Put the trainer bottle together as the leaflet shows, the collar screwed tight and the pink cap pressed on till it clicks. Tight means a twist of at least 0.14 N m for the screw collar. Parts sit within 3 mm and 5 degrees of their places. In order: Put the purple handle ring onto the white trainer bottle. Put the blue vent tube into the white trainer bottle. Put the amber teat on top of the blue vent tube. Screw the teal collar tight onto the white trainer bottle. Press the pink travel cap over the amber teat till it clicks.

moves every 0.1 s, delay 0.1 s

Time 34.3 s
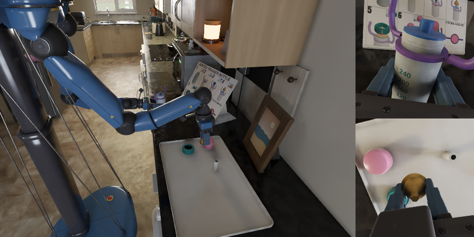C532 R532641437513599502520499402036e450606419 L477652548597509521521500402060e353618503

R476490548502488498500
R477490547502488498500
R476490547501488498500
R476489548501488498500
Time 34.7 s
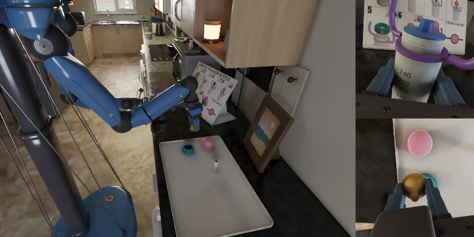C532 R521637458515599506539500408036e444609425 L477652548597509521521500402060e353618503

R476489548501488498500
R477489548502488499500
R477489548502488499500
R476489548502488498500
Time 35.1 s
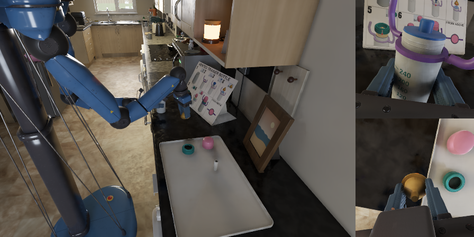C532 R510632479517598510555500416036e440608433 L477652548597509521521500402060e353618503

R475490547501488499500
R475489547500488500500
R476489547500488500500
R475490547500488500500
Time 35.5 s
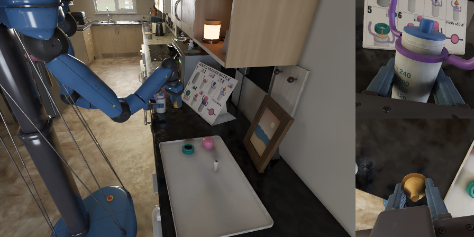C532 R499627500516598514569499428036e439606442 L477652548597509521521500402060e353618503

R475492547500488501500
R475493548499488501500
R475494548499488502500
R474495547498488502500
